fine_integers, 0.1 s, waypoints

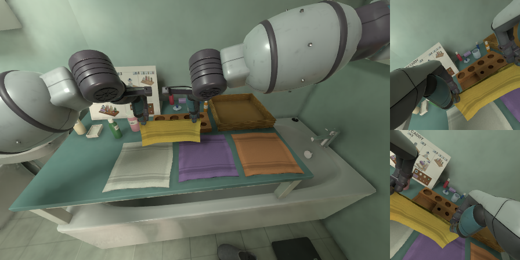R 693 -49 199, 9 0 -100, 100 -1 9, 0, tips 22 46 154, 29 64 155, 7 61 154. L 694 148 201, 9 0 -100, -100 1 -9, 0, tips 21 -46 153, 28 -65 155, 6 -64 154. Base. Head -6 41. Camera 239 -8 527, 75 -7 -66, -10 -100 0
69339,-4900,19858,21897,21615,961,0,2170,4574,15366,2948,6384,15527,654,6116,15394,69443,14786,20067,-21635,21911,-992,0,2110,-4554,15282,2803,-6521,15463,595,-6429,15409,0,0,0,-995,7221

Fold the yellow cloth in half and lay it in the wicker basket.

69423,-4965,19713,21961,21684,801,0,2557,8030,13835,2820,3919,14321,659,5188,14833,69501,14825,19945,-21660,21942,-927,0,2551,-7871,13823,2889,-4395,14423,683,-5423,14863,66,-843,-4,-1060,7192
